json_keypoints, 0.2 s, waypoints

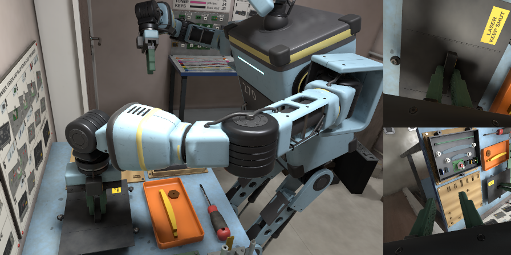R 426 -211 1084, 1 53 -85, 1 85 53, 38. L 626 241 897, 0 0 -100, -100 2 0, 13. Base. Camera 599 758 1399, -30 -82 -48, -95 29 9
{"right": {"points": [424.6, -274.6, 1185.8, 425.6, -235.8, 1068.6, 426.4, -186.4, 1099.4]}, "left": {"points": [625.8, 240.4, 1017.1, 609.3, 240.9, 897.1, 642.7, 240.1, 897.1]}, "base": [0.0, 0.0, 0.000]}

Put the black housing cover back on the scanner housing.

{"right": {"points": [424.2, -274.8, 1185.9, 425.3, -235.9, 1068.7, 426.1, -186.6, 1099.6]}, "left": {"points": [611.3, 224.6, 1046.1, 601.4, 224.8, 926.1, 621.4, 224.4, 926.1]}, "base": [0.0, -0.1, 0.000]}
